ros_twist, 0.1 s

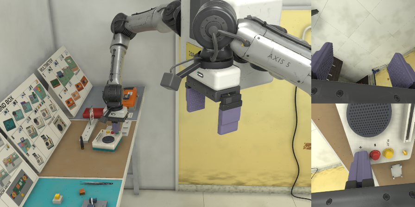R 260 -406 60, 0 0 -100, 77 -64 0, 0. L 367 441 531, 0 0 -100, 0 -100 0, 94. Base. Camera 737 947 847, -40 -81 -42, -89 46 -2

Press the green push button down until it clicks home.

right_twist: {linear: {x: -0.010, y: 0.004, z: -0.020}, angular: {x: 0.00, y: 0.00, z: 0.00}}
right_gripper: {position: 0.000}
left_twist: {linear: {x: 0.000, y: 0.000, z: 0.000}, angular: {x: 0.00, y: 0.00, z: 0.00}}
left_gripper: {position: 0.094}
cmd_vel: {linear: {x: 0.000, y: 0.000}, angular: {z: 0.00}}
